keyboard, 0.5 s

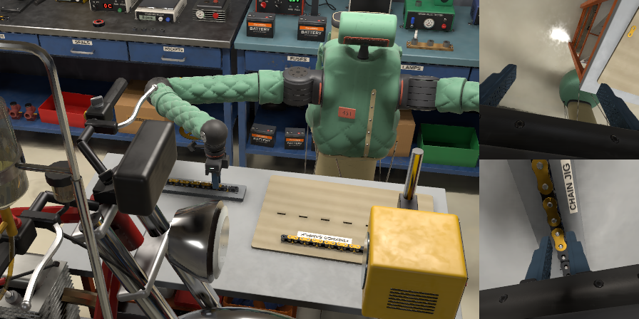R -93 1296 1578, 0 100 0, 18 -1 98, 21. L 807 1063 1406, 0 100 0, -99 0 12, 110. Base. Camera 1342, -1 60 80, 100 1 0

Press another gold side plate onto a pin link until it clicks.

R> f2
